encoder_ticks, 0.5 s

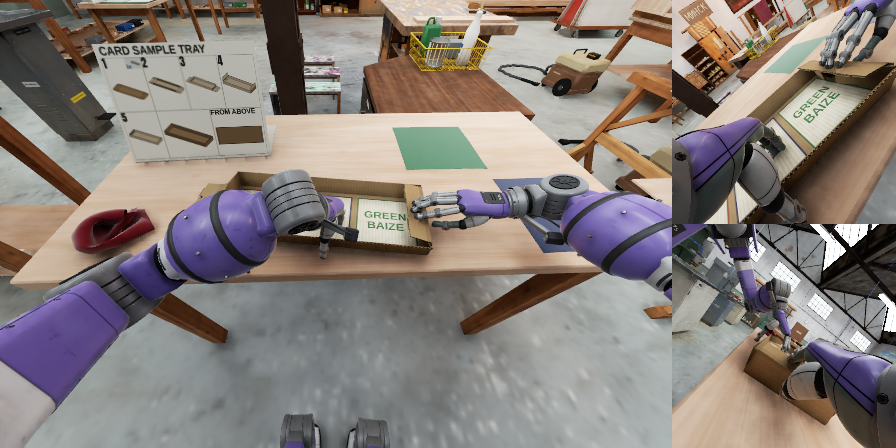R joints 75 56 -58 71 143 -72 -98, 499 -222 858, 4 54 -84, 6 84 54, 46, tips 15 62 114, 23 120 117, 7 125 119, -14 123 115. L joints 71 29 -59 122 27 -92 52, 462 27 859, -4 1 -100, -96 27 4, 81, tips 15 1 124, 21 -94 125, 4 -95 125, -13 -95 122. Torso joints 400. Base. Camera 170 4 1274, 62 3 -78, 4 -100 0
2898,2688,1389,2855,3675,1227,936,46,15,62,114,23,120,117,7,125,119,-14,123,115,2860,2380,1382,3433,2355,1000,2638,81,15,1,124,21,-94,125,4,-95,125,-13,-95,122,400,0,0,2048

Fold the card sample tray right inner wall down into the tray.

2905,2686,1378,2850,3648,1231,945,35,15,62,114,23,127,112,7,120,121,-15,121,115,2859,2377,1381,3417,2368,1001,2633,82,15,1,124,22,-95,125,4,-97,127,-13,-95,122,400,0,0,2048
